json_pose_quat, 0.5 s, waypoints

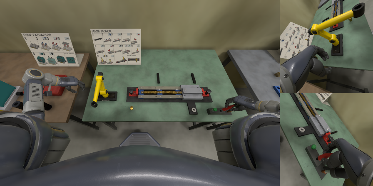R 322 -596 114, 0 1 -100, 87 50 0, 13, tips 16 32 125, 24 59 125, 6 61 126, -10 41 57, -21 41 51. L 443 428 134, -1 1 -100, -50 86 1, 32, tips 15 -23 125, 23 -70 125, 6 -70 126, -10 -40 66, -21 -39 59. Base. Head 0 62. Camera 97 -1 745, 47 0 -88, 0 -100 0
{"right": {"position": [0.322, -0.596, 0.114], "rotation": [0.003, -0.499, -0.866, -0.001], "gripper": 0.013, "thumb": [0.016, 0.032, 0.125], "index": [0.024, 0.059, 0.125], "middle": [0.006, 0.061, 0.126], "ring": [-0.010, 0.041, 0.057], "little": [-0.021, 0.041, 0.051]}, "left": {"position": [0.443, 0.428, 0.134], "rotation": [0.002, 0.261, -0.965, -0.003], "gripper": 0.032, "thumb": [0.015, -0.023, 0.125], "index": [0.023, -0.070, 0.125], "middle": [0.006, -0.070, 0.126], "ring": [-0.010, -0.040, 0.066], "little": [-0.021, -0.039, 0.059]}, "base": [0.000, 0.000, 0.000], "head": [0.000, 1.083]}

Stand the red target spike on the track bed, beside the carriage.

{"right": {"position": [0.347, -0.564, 0.115], "rotation": [0.002, -0.422, -0.907, 0.002], "gripper": 0.000, "thumb": [0.017, 0.053, 0.118], "index": [0.022, 0.051, 0.123], "middle": [0.006, 0.049, 0.121], "ring": [-0.010, 0.043, 0.056], "little": [-0.021, 0.042, 0.051]}, "left": {"gripper": 0.033, "index": [0.024, -0.070, 0.125]}, "head": [0.001, 1.081]}
